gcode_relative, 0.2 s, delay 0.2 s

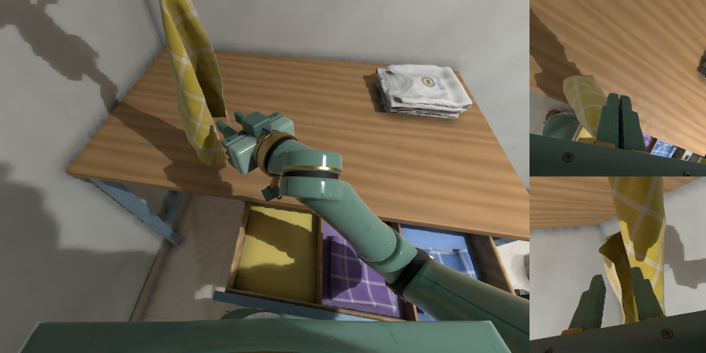R 483 64 984, 76 59 -26, -62 79 0, 30. L 558 124 1180, 31 -22 -92, 10 -96 26, 2. Base. Head 0 57. Camera 172 0 1275, 54 0 -84, 0 -100 0

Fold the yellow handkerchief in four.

T1 G91 G1 X6.3 Y3.2 Z-3.1
T2 G91 G1 X0.0 Y0.0 Z0.0 A0.0 B0.0 C0.0 S0.0
